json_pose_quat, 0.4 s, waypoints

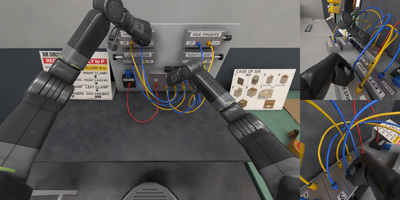R 648 -160 140, 72 -35 -60, 0 87 -50, 1, tips 13 36 124, 17 58 126, 7 45 62, -10 43 55, -22 42 51. L 647 37 367, 72 7 -69, 4 99 14, 0, tips 14 -36 123, 17 -59 126, 6 -45 63, -10 -43 56, -22 -42 51. Base. Head 0 48. Camera 67 -1 620, 67 0 -74, 0 -100 0
{"right": {"position": [0.648, -0.160, 0.140], "rotation": [0.379, -0.100, 0.889, -0.238], "gripper": 0.001, "thumb": [0.013, 0.036, 0.124], "index": [0.017, 0.058, 0.126], "middle": [0.007, 0.045, 0.062], "ring": [-0.010, 0.043, 0.055], "little": [-0.022, 0.042, 0.051]}, "left": {"position": [0.647, 0.037, 0.367], "rotation": [0.387, 0.047, 0.919, 0.059], "gripper": 0.000, "thumb": [0.014, -0.036, 0.123], "index": [0.017, -0.059, 0.126], "middle": [0.006, -0.045, 0.063], "ring": [-0.010, -0.043, 0.056], "little": [-0.022, -0.042, 0.051]}, "base": [0.000, 0.000, 0.000], "head": [0.000, 0.838]}

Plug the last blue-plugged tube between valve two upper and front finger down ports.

{"right": {"position": [0.661, -0.161, 0.142], "rotation": [0.382, -0.100, 0.887, -0.238], "gripper": 0.000, "thumb": [0.020, 0.075, 0.102], "index": [0.025, 0.017, 0.100], "middle": [0.007, 0.045, 0.063], "ring": [-0.010, 0.044, 0.055], "little": [-0.021, 0.042, 0.051]}, "left": {"position": [0.659, 0.039, 0.369], "rotation": [0.389, 0.045, 0.918, 0.059], "thumb": [0.019, -0.074, 0.102], "index": [0.024, -0.018, 0.101]}}
